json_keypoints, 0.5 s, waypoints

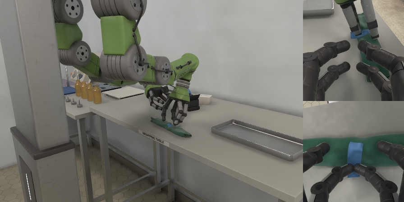R 426 -16 916, -38 0 -93, 12 99 -5, 65, tips 18 -41 146, 18 41 147, -18 6 145, -18 -6 145. L 482 107 952, -19 -89 -40, -98 21 0, 10, tips 19 13 147, 18 -13 146, -18 -12 147, -18 12 147. Base. Camera -327 -847 1321, 59 76 -27, 78 -62 -4
{"right": {"points": [470.9, -15.8, 1026.9, 420.3, -58.2, 917.9, 431.0, 26.4, 913.5], "thumb": [18.4, -40.6, 146.2], "index": [18.4, 40.8, 146.6], "middle": [-18.4, 6.4, 145.1], "ring": [-18.4, -6.3, 145.2]}, "left": {"points": [505.6, 214.3, 1000.6, 467.9, 110.2, 952.1, 497.0, 103.9, 952.0], "thumb": [18.5, 12.9, 147.0], "index": [18.4, -12.8, 146.5], "middle": [-18.4, -12.4, 146.8], "ring": [-18.4, 12.5, 146.7]}, "base": [0.0, 0.0, 0.000]}

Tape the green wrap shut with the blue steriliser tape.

{"right": {"points": [471.8, -15.4, 1021.1, 420.2, -58.0, 912.6, 430.8, 26.8, 908.1], "thumb": [18.3, -40.6, 146.2], "index": [18.4, 40.6, 146.3], "middle": [-18.4, 6.3, 145.1], "ring": [-18.4, -5.7, 145.0]}, "left": {"points": [505.9, 214.4, 1000.4, 468.3, 110.2, 951.9, 497.2, 104.0, 951.8], "thumb": [18.5, 12.1, 146.3], "index": [18.4, -13.4, 146.8], "middle": [-18.4, -12.3, 147.0], "ring": [-18.4, 12.4, 147.0]}, "base": [-0.1, 0.0, 0.000]}
